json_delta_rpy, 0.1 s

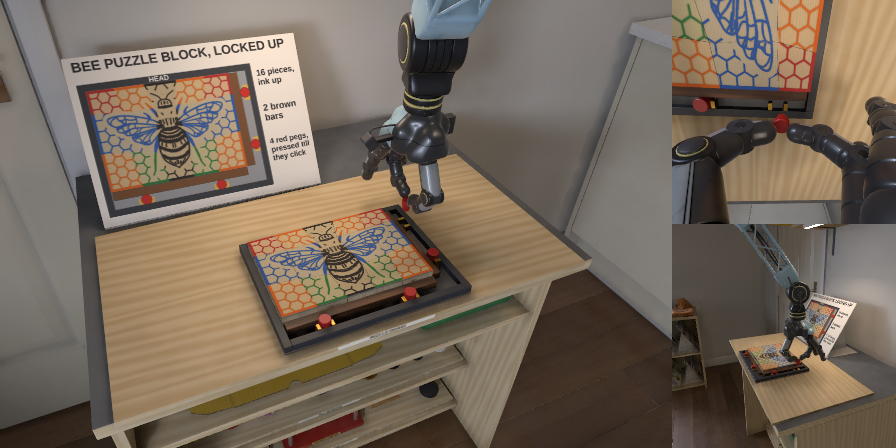R 718 -228 72, 5 -2 -100, 95 -32 5, 10, tips 0 -20 160, 30 99 175, 0 13 161, -30 98 175. Camera 263 371 591, 58 -54 -62, -68 -74 1

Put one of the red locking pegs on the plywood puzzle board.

{"arm": {"position": {"x": 4.5, "y": -16.8, "z": -1.1}, "grip": 0.00, "ring": {"ring_x": 0.0, "ring_y": -1.3, "ring_z": 0.0}}}
